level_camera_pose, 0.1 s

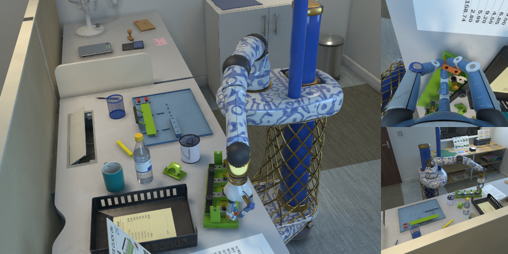R 93 1042 1073, -1 100 2, -99 -1 16, 10, tips 0 -10 146, 12 7 146, -13 7 146. Base. Camera 1106, -3 54 84, 100 6 0
R523760518499600502401499516010t500500500i500500500m500500500 B500500500

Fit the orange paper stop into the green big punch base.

R523760518499600502401499516000t500503499i487496493m513497494
